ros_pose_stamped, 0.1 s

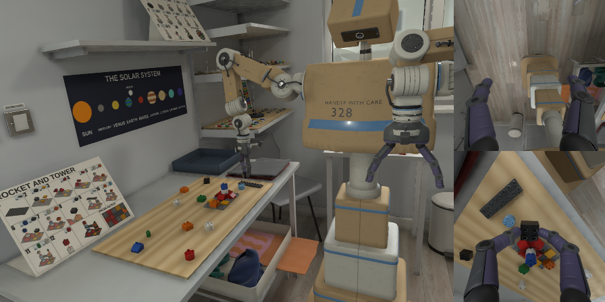R 12 -489 108, 0 0 -100, 73 69 0, 26, tips 0 -21 146, 0 21 146. L 390 121 280, 0 0 -100, 0 -100 0, 126, tips 0 75 146, 0 -74 147. Base. Camera 1194 102 591, -83 -48 -27, -47 88 -10
right_pose: {position: {x: 0.0124, y: -0.4885, z: 0.1084}, orientation: {x: 0.396, y: 0.918, z: -0.001, w: 0.000}}
right_gripper: {position: 0.0262}
right_thumb: {thumb_x: 0.0000, thumb_y: -0.0214, thumb_z: 0.1455}
right_index: {index_x: 0.0000, index_y: 0.0214, index_z: 0.1464}
left_pose: {position: {x: 0.3899, y: 0.1214, z: 0.2801}, orientation: {x: -1.000, y: 0.000, z: 0.001, w: 0.001}}
left_gripper: {position: 0.1261}
left_thumb: {thumb_x: 0.0000, thumb_y: 0.0746, thumb_z: 0.1460}
left_index: {index_x: 0.0000, index_y: -0.0741, index_z: 0.1465}
base: {forward: 0.0000, left: 0.0000, turn_left: 0.000}

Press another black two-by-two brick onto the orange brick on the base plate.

right_pose: {position: {x: 0.0671, y: -0.5121, z: 0.1157}, orientation: {x: 0.278, y: 0.960, z: 0.002, w: -0.001}}
right_gripper: {position: 0.0115}
right_thumb: {thumb_x: 0.0000, thumb_y: -0.0101, thumb_z: 0.1418}
right_index: {index_x: 0.0000, index_y: 0.0056, index_z: 0.1411}
left_pose: {position: {x: 0.3910, y: 0.1203, z: 0.2797}, orientation: {x: -1.000, y: 0.000, z: 0.002, w: 0.001}}
